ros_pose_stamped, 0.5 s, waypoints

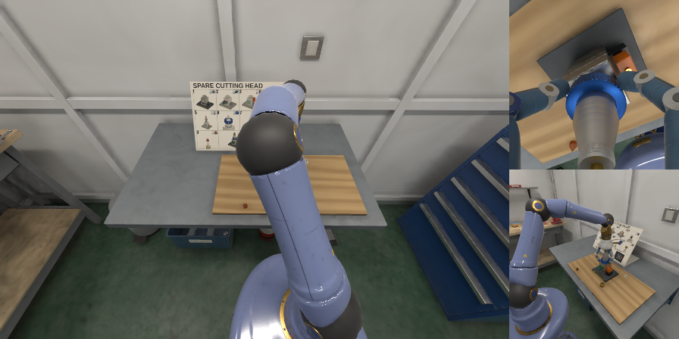R 530 15 124, 0 0 -100, -89 -45 0, 59, tips 0 -36 146, 36 12 147, -33 19 146. Base. Camera 18 147 647, 66 -3 -75, -5 -100 0
pose: {position: {x: 0.5302, y: 0.0148, z: 0.1243}, orientation: {x: -0.852, y: 0.523, z: 0.000, w: 0.000}}
gripper: {position: 0.0586}
thumb: {thumb_x: 0.0000, thumb_y: -0.0358, thumb_z: 0.1461}
index: {index_x: 0.0361, index_y: 0.0124, index_z: 0.1466}
middle: {middle_x: -0.0330, middle_y: 0.0187, middle_z: 0.1464}
base: {forward: 0.0000, left: 0.0000, turn_left: 0.000}

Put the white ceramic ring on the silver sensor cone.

pose: {position: {x: 0.5301, y: 0.0148, z: 0.1244}, orientation: {x: -0.852, y: 0.524, z: 0.000, w: 0.000}}
gripper: {position: 0.0740}
thumb: {thumb_x: 0.0000, thumb_y: -0.0444, thumb_z: 0.1461}
index: {index_x: 0.0393, index_y: 0.0225, index_z: 0.1466}
middle: {middle_x: -0.0382, middle_y: 0.0218, middle_z: 0.1464}
base: {forward: 0.0001, left: 0.0001, turn_left: 0.000}
